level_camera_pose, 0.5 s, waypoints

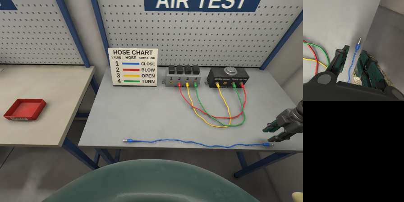R 552 581 282, -1 100 0, -2 0 -100, 35. Base. Camera 1524, 0 77 64, 100 0 0
R638645320499600500498500400035 B500500500

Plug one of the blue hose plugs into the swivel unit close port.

R641652317500600499498499400035
